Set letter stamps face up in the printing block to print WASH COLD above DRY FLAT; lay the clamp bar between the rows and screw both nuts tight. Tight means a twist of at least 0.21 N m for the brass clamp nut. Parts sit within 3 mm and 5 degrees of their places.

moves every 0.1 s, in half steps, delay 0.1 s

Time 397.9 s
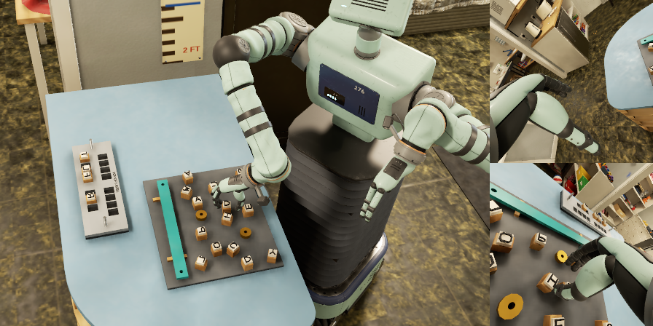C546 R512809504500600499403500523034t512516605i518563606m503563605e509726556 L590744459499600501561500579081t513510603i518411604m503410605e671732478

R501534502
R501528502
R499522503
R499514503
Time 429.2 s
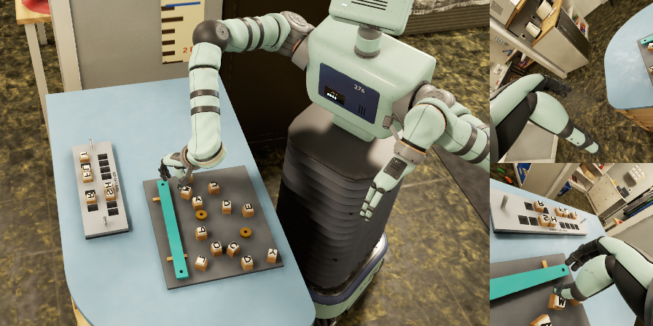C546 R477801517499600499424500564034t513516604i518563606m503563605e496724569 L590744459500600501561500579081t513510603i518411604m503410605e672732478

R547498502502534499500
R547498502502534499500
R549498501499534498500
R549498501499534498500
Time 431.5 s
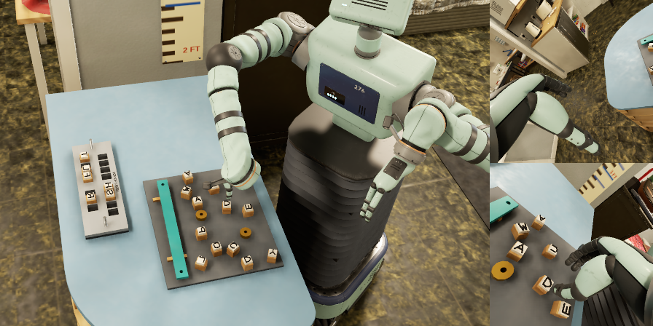C546 R512805516499600500490500599034t513516604i518563606m503563605e505732557 L590744459499600501561500579081t513510603i518411604m503410605e671732478

R501514502
R499520503499502498500
R499526503
R499532503
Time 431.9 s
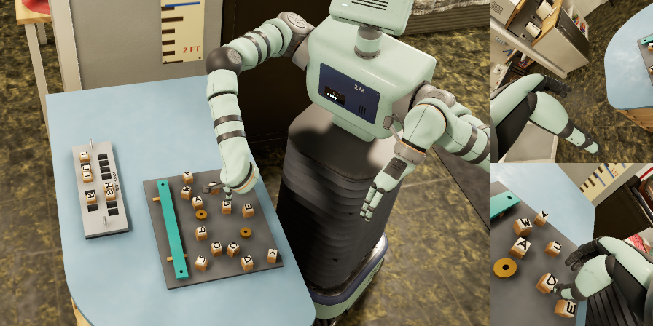C546 R512809516500600500491500600034t513516604i518563606m503563605e505734557 L590744459499600501561500579081t513510603i518411604m503410605e671732478

R501534502
R501532502
R501530504
R501522504
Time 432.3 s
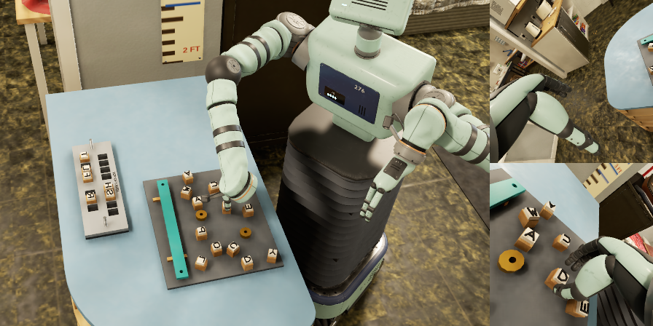C546 R512817515500600500491500600034t513516604i518563606m503563605e505740556 L590744459499600501561500579081t513510603i518411604m503410605e672732478

R499516504
hold
hold
R501496502
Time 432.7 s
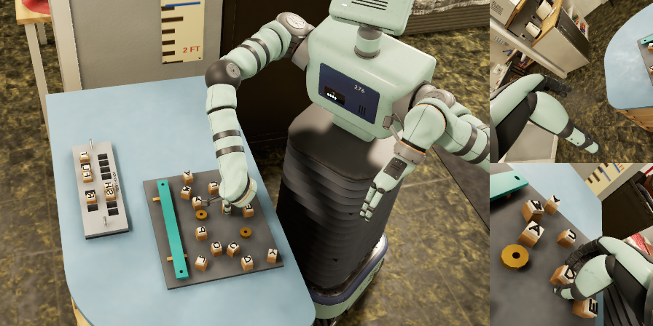C546 R512820515500600500491500600034t513516604i518563606m503563605e505743555 L590744459499600501561500579081t513510603i518411604m503410605e672732478

hold
Rt500503500i500496500m500498500
Rt500505500i500494500m500496500
Rt500505500m500496500
Rt500505500i500494500m500496500
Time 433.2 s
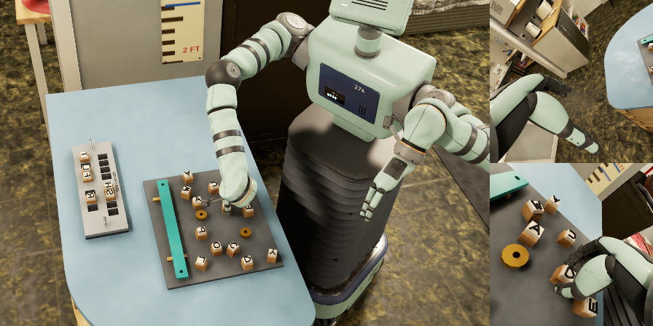C546 R512820515500600500491500600028t513519605i518559606m503561605e505743555 L590744459499600501561500579081t513510603i518411604m503410605e672732478

Rt500504500i500494500m500496500
Rt500499500i500499500m500496500
Rm500496500
Rt500502499i499496499m500501500
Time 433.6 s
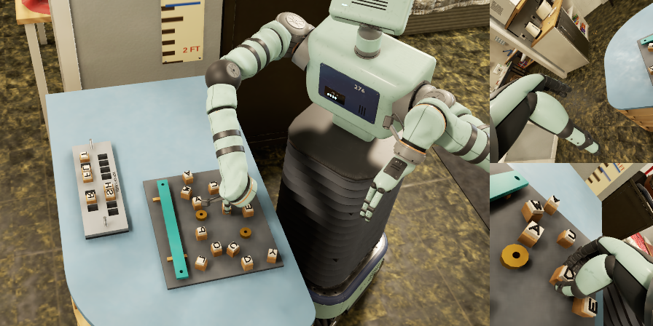C546 R512820515500600500491500600024t513520605i518556606m503557605e505743555 L590744459499600501561500579081t513510603i518411604m503410605e671732478

Rt500512498i499491498m500499500
Rt501519495i499487496m500497498
Rt502523493i499485495m500494498
R499496504
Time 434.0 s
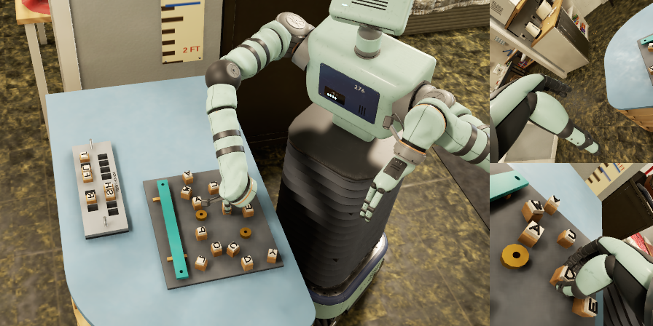C546 R512820515500600500491500600022t512521604i518555606m503557605e505743555 L590744459499600501561500579081t513510603i518411604m503410605e671732478

R499482504i499484495m500494498
R499464504
R500446506
R497436509500496500500
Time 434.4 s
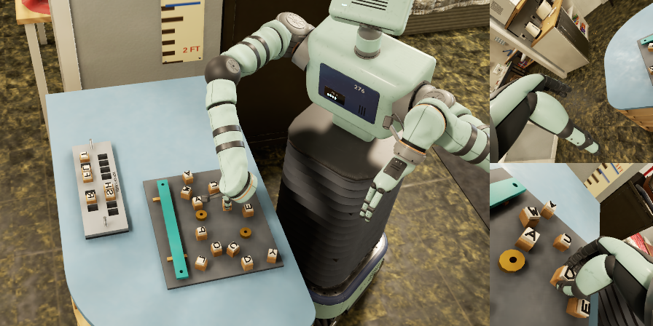C546 R512816515500600500491500600021t512522604i517555606m503556605e505740556 L590744459499600501561500579081t513510603i518411604m503410605e672732478

R474448519500484500500
R452470526502474499500
R440486530502468499500
R438496530500464500500
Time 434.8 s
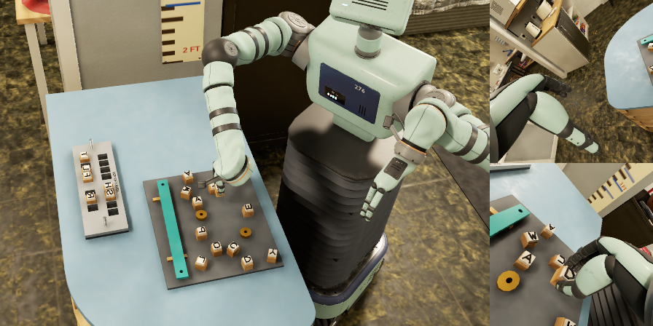C546 R505806519500600500476500597021t512522604i517555606m503556605e502731560 L590744459499600501561500579081t513510603i518411604m503410605e672732478

R438498530501464502500
R438496530501464502500
R438496530501464502500
R439498532500464500500
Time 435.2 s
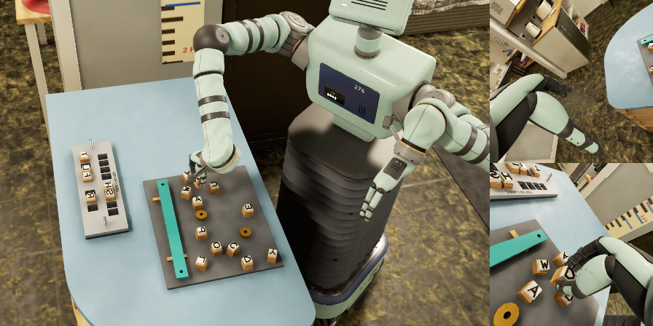C546 R490806525500600500450500587021t512522604i517555606m503556605e496726567 L590744459499600501562500579081t513510603i518411604m503410605e672732478

R439496532500464500500
R439496532501464502500
R439496532501466502500
R436496531500466500500
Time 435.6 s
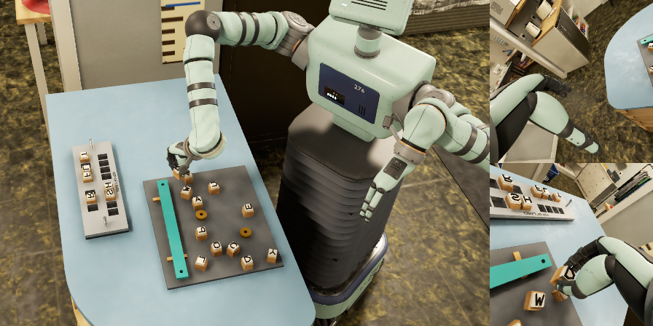C546 R476806532499600500428500569021t512522604i517555606m503556605e491722576 L590744459499600501562500579081t513510603i518411604m503410605e672732478

R436496529500464500500
R438496528500464500500
R438496528498464501500
R438498530498464501500
